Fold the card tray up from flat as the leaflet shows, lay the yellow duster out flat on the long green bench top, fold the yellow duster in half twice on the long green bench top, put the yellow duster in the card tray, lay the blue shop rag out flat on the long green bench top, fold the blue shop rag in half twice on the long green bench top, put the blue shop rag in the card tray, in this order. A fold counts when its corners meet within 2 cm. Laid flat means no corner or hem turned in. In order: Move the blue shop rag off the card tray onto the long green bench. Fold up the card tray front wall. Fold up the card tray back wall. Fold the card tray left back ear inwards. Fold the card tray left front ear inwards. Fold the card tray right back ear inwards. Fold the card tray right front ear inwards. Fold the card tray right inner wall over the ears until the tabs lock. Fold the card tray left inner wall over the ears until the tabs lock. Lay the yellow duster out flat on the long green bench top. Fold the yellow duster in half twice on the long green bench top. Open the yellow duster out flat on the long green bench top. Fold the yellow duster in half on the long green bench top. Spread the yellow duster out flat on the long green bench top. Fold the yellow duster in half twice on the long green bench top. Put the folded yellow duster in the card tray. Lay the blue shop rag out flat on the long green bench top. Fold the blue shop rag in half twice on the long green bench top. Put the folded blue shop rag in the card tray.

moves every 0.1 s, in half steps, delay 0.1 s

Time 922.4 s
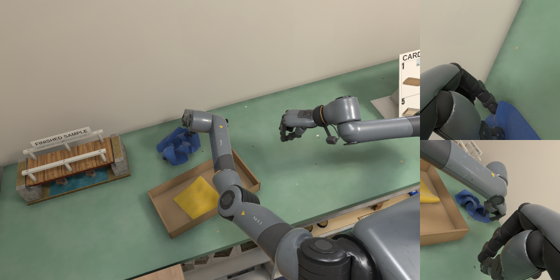C550 R548713427476597509410474535000t515541623i524549624m506545563r486543556e669691412 L462749469462592507499507400007t517470624i525437626m506456575r487460566e505700358

Lt499496500i499507499
Lt500496500
Lt500495500i499505500
Lt500495500i499505500
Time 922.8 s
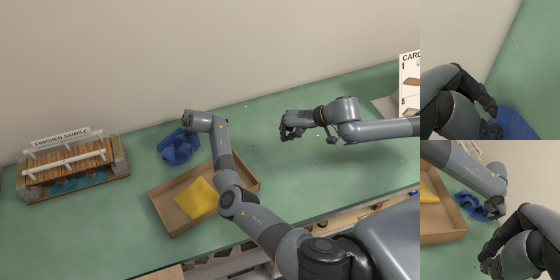C550 R548713427476597509410474535000t515541623i524549624m506545563r486543556e669691412 L462749469462592507499507400000t516466624i524444625m506456575r487460566e505700358

Lt500495500i499505500
Lt500495500i499507499
Lt500495500i499507498
Lt500495500
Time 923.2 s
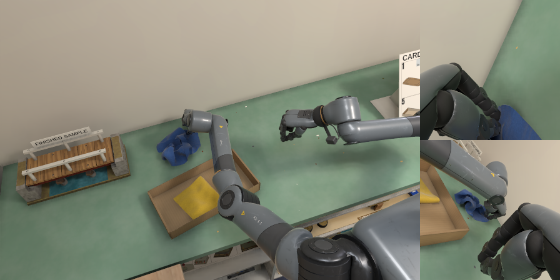C550 R547713427476597509410474535000t515541623i524549624m506545563r486543556e669691412 L462749469462592507499507400000t516461624i524448625m506456575r487460566e505700358

Lt501494500
Lt501492498i499507498m500500499
Lt502485495i499513495m500500497r500499498
Lt503481492i498518491r500500497
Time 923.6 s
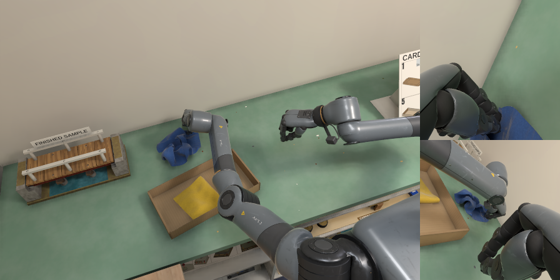C550 R547713427476597509410474535000t515541623i524549624m506545563r486543556e669691412 L462749469462592506499506400000t516458625i524450625m506456575r487460566e505700358

Lm500500497
Lm500500497r500500497
Li499516493m500500497r500500497
Lt506486495m500500497
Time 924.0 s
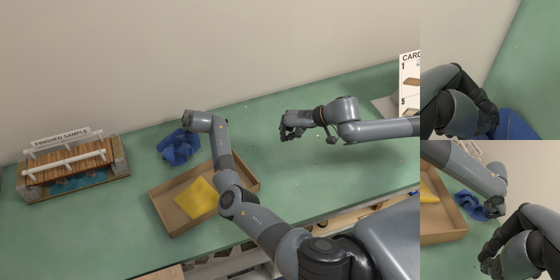C550 R547714427476597509410474535000t515541623i524549624m506545563r486543556e669691412 L462749469462592506499506400000t512454622i523454623m506456571r487460563e505700358

Lm500500497r500500497
Lm500500497
L500500500500500500500m500500497r500499497
Lm500500497
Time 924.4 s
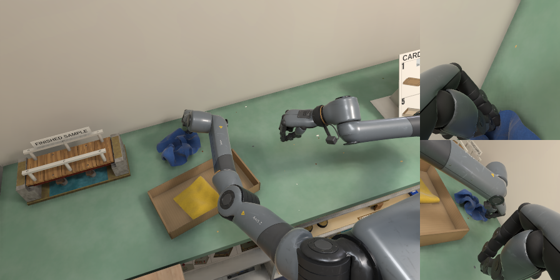C550 R547714427476597509410474535000t515541623i524549624m506545563r486543556e669691412 L462749469462592506499506400000t512454623i523455623m506455568r487460559e505700358

L499500497m500500497
L499496497m500500497r500499499
L500490496
L502484496m500500498r500499499
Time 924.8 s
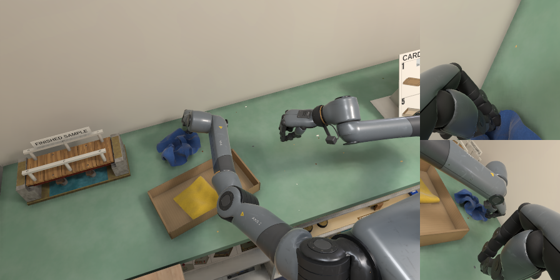C550 R547714427476597509410474535000t515541623i524549624m506545563r486543556e669691412 L462749469462592506499506400000t512454623i523455623m506455565r487459557e505700358

L501484498r500499499
L503484499
L503484499
L502486496
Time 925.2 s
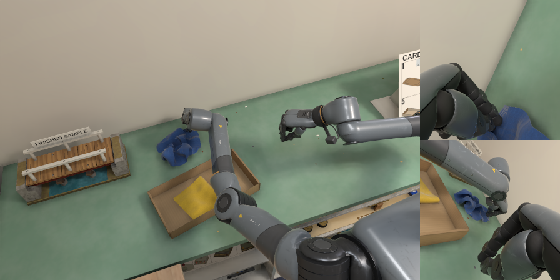C550 R547714427476597509410474535000t515541623i524549624m506545563r486543556e669691412 L462745468462592506499506400000t512454623i523455623m506455564r486457556e503700356

L499488497
L499490497t505504501i501494502m500501504r500501504
L500492500m500502506r500502506
Lt505503501m500501508r500502507
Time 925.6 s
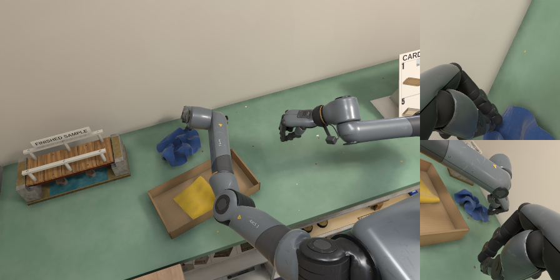C550 R547714427476597509410474535000t515541623i524549624m506545563r486543556e669691412 L462743468462592506499506400000t512456623i523453624m506455566r487458558e502700355

Lt505493498i500506498
Lt505489496i499509496m500499500r500499500
Lt505492497i500507497m500500497r500499498
Lt505498499i500501499m500500498
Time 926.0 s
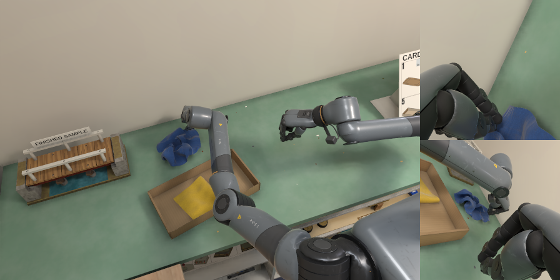C550 R547714427476597509410474535000t515541623i524549624m506545563r486543556e669691412 L462743468462592506499506400000t512455622i523453624m506456571r487459563e502700356

Lt505491497i499508496m500500498
Lt506487495i499513494m500500497r500500498
Lt506486495r500500497
L501498498500496496500t506494498i500506498m500500499r500500499
